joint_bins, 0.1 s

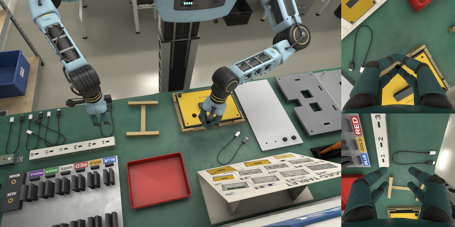R joints 75 90 -98 113 81 -69 -155, 364 -419 940, -1 0 -100, -100 1 1, 42, tips 19 -30 131, 19 29 131, -19 29 131, -19 -29 131. L joints 59 19 -85 93 -127 77 -51, 448 -15 902, 17 -12 -98, -59 -81 0, 0, tips 19 3 130, 19 -5 131, -19 -8 131, -19 7 131. Torso joints 799. Base. Camera 797 -282 1631, -49 15 -86, 22 98 5

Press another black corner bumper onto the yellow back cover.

128 128 128 128 128 128 128 97 128 128 128 128 128 128 128 128 128 128 128 128 127 116 126 121 124 130 137 0 128 128 128 128 128 128 128 128 128 128 128 128 128 128 128 128
